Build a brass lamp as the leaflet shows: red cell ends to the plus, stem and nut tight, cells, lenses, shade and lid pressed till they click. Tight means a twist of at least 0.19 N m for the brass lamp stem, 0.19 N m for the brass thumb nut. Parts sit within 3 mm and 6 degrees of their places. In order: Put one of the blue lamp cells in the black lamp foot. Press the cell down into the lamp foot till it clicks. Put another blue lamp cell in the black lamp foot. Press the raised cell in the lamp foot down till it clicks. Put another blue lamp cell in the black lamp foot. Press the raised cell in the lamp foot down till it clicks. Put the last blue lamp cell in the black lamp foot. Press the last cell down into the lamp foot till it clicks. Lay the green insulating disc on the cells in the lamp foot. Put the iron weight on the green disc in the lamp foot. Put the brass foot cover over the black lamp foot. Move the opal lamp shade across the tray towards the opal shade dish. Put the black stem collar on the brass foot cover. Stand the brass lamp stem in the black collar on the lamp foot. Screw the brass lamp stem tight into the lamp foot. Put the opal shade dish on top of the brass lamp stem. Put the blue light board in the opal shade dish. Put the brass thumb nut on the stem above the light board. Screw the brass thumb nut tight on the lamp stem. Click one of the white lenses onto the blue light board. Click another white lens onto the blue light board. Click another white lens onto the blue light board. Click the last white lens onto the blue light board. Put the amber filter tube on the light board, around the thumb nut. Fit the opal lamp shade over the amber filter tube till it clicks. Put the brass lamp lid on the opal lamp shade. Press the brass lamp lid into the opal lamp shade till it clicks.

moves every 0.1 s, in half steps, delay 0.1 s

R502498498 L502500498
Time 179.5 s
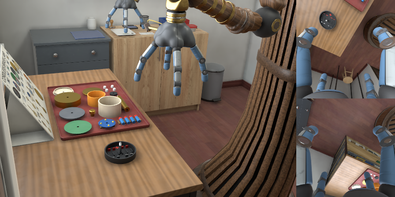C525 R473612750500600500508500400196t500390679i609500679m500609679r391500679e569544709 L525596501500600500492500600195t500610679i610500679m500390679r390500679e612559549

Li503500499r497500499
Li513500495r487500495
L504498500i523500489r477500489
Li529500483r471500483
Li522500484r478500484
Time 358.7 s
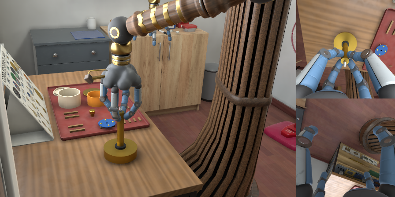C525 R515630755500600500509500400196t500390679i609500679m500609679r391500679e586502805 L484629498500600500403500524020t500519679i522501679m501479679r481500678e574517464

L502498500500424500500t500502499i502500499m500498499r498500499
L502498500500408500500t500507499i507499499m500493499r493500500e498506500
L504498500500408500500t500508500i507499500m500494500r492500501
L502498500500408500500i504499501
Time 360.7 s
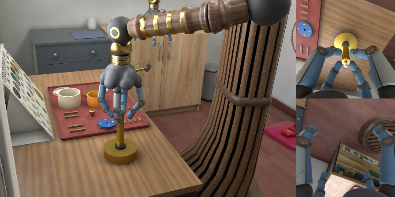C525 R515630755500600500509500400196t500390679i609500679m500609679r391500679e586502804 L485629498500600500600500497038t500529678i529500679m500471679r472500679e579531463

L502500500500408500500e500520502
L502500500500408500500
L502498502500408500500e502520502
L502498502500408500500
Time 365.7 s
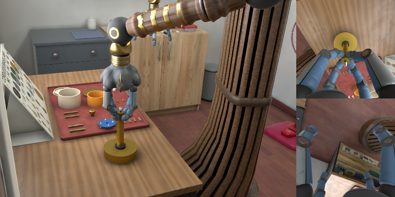C525 R515630755500600500509500400196t500390679i609500679m500609679r391500679e586502804 L484630497500600500428500431018t500519679i520501680m500481679r482500678e575520464

L504502502500592500500
L504502502500592500500e490490502
L504502502500592500500i480500489m504518489r514498492
L502502502500580500500
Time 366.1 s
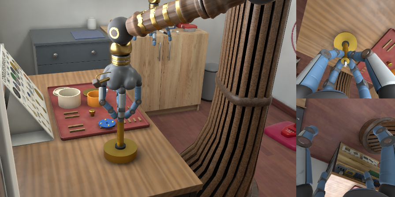C525 R515630755500600500509500400196t500390679i609500679m500609679r391500679e586502804 L484630498500600500400500495018t500519678i520501680m500481679r482500678e574517464

L502502500500546500500
hold
hold
Lt500490495i482500490m502517491r512499494
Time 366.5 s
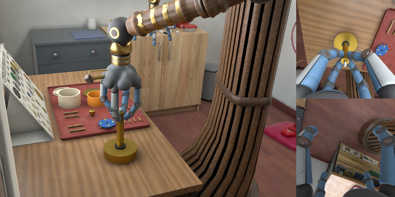C525 R515630755500600500509500400196t500390679i609500679m500609679r391500679e586502805 L485630498500600500403500524018t500519679i520501680m500481679r482499678e574516464

L502500500t500495498i491500496m501508496r506499497
Lt500501500i500500501m500499500r499500500
L502500500502492500500i501500500
L502504500502460500500t500502500i501500500m500499500r499500500e498504500
L502508500500424500500t500502500i502500499m500499500r498500500
L502510500500408500500t500504500i503500499m500497500r496500500
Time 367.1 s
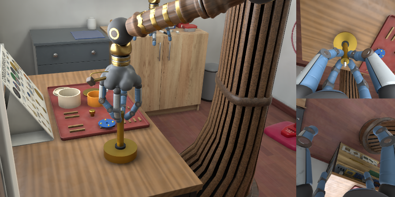C525 R515630755500600500509500400196t500390679i609500679m500609679r391500679e586502805 L484630498500600500400500503023t500521679i523502681m500478679r481499678e574517464

L504510500500406500500t500507500i508499498m500492499r492500500e498518500
L504510500500408500500i506499499m500493499r492501500e498514500
L502510500500408500500t500504500i504499500e498520500
L502510500500408500500e504522498
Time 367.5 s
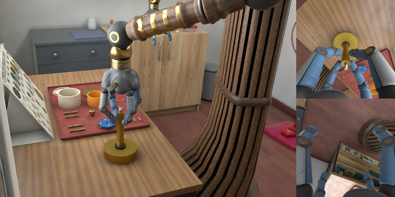C525 R515630755500600500509500400196t500390679i609500679m500609679r391500679e586502804 L485633498500600501423501436036t500528679i529501679m500472678r473500678e574521464

L502510500498408500500r499500501e500524500
L502510502498408500500e500524500
L502510502500408500500e502524500
L502508500500408500500i499500500e504524500
